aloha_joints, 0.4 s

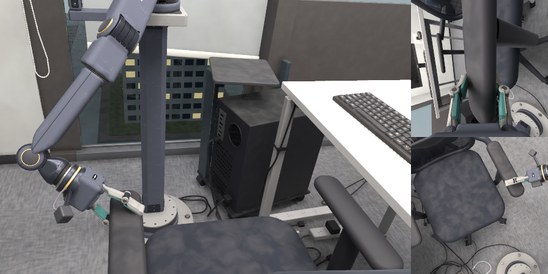R joints 17 113 -51 36 -67 -90 117, 594 -102 670, 27 78 -56, 0 -58 -81, 45. Camera 1141 -100 1218, -82 22 -53, 21 97 8
[0.302, 1.970, -0.882, 0.636, -1.166, -1.564, 2.034, 0.47]

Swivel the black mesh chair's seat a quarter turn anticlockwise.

[0.283, 1.959, -0.878, 0.669, -1.157, -1.549, 2.022, 0.96]
